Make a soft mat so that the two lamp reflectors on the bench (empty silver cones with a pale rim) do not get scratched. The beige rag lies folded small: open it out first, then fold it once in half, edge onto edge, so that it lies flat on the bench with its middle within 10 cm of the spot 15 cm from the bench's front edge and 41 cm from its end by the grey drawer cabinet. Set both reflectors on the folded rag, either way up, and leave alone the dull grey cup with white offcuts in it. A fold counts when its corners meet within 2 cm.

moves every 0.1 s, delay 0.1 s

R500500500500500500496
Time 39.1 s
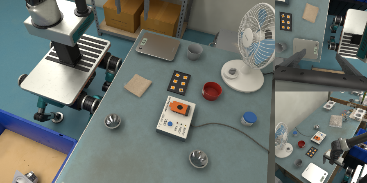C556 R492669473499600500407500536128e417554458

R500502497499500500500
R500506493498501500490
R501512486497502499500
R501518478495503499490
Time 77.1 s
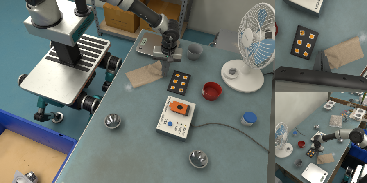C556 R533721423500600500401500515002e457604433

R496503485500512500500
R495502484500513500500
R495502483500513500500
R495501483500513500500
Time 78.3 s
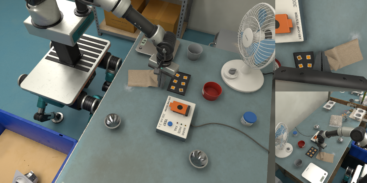C556 R527722406499600500416500555002e455605428

R495501483500512500500
R495500485500511500500
R495500486500510500500
R496500489500508500500
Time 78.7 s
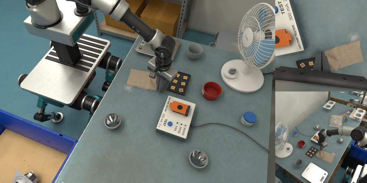C556 R525723400500600500426499568002e453606426

R498501492500506500500
R499501496
hold
hold
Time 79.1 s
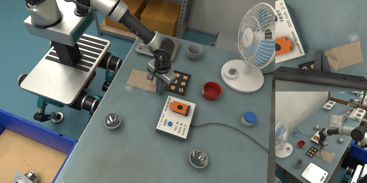C556 R525723397500600500431499572002e453607425

hold
R501500499500500501514
R501500499500500501508
R502501498
R502501498
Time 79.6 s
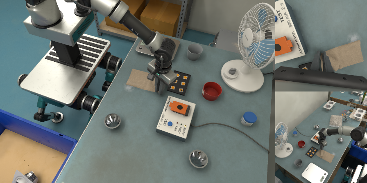C556 R525723397499600500431499572009e453607425

R502499498
R501497499
R501494499
R500492499500500499504
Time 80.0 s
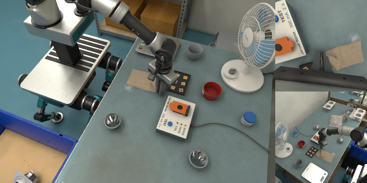C556 R525722396499600500431499572010e454608425

R500489500
R499487502500500500508
R497488507500495500500
R494489511500490500506
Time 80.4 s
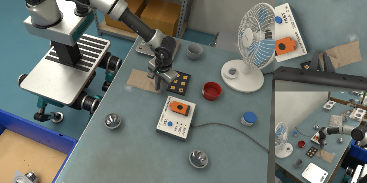C556 R525719396499600500431499572019e453606425

R491491514500485500500
R489494517500483500505
R489496518500482500500
R488497518500482500504
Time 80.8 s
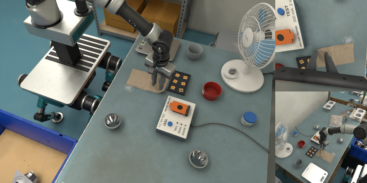C556 R523716401499600500421500561030e450600426

R489497517500483500500
R489497515500485501500
R492498512500488501500
R494498509500491501500
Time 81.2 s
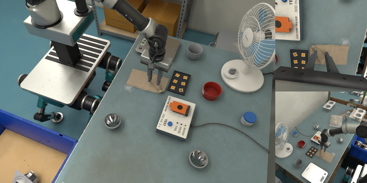C556 R518715407499600500409500542034e448594427

hold
R498499502500498500505
hold
R500500500500500500497
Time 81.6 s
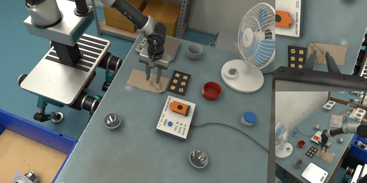C556 R517714409499600499407499537039e447593427

hold
hold
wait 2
R500500502500501499500
R501500503499503497503
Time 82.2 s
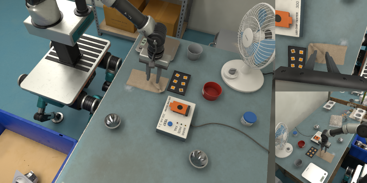C556 R517715409499600499407499537036e447593427

R501500505499505495500
R502501506498507493494
R502501508497509492500
R503501510496510491500e494484511
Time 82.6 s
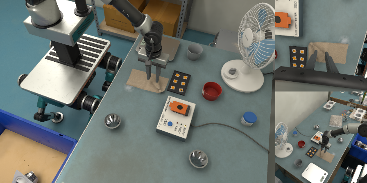C556 R518715410504600498409504541033e446590428

R503501511496510490500
R502502511496511489500
R502502511496511489500
R502501511496511489497
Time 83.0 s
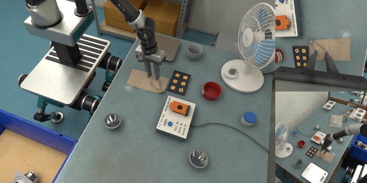C556 R519715414516598491417518553033e444584433

R502501510496511490500
R501501510496511490496
R502501510496511490500
R501500510496511490500
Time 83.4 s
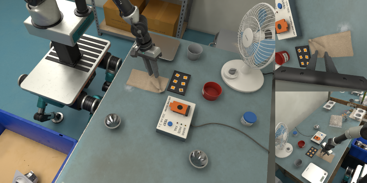C556 R519716417525596485426529561028e446579443

R502500510496511490500
R501500509496510490500
R501500506497507493500
R501499503498504496503
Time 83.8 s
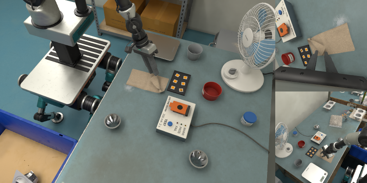C556 R520716421535591476440541569028e451577458

hold
R500500500
hold
R500500500500500500503
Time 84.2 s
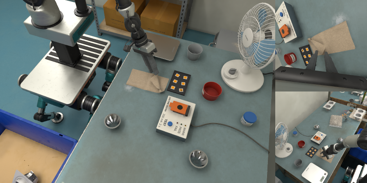C556 R520715421537589474443543570028e453578464

R500500500500500500503
R500500500500500500496
hold
hold
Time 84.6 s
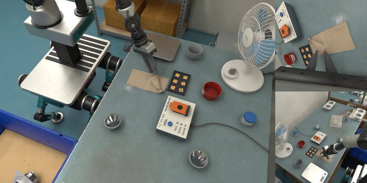C556 R520715421537589474443543570027e453578464

hold
R500503501499503497500e501501498
R501506502497506494500e503503499
R501510500495509493500
R499513496493511492500
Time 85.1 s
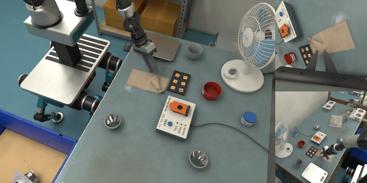C556 R521716422538589475444544570027e453578464

R496514493492511494500
R496511494494508496500
R498506498
hold
